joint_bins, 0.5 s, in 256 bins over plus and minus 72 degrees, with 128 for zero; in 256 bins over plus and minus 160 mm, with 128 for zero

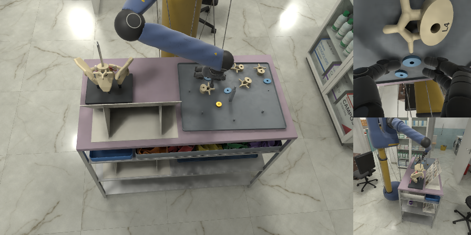R joints 49 64 -82 111 -72 1 -88, 434 -345 886, -36 29 -89, -75 -65 9, 50, tips 0 -37 161, 15 35 161, -15 36 162. Torso joints 946. Base. Camera 1013 -1221 2159, -34 38 -86, 67 74 6

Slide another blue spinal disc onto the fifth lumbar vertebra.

128 128 128 128 128 128 128 73 128 132 126 128 124 126 128 124 126 128 128 128 128
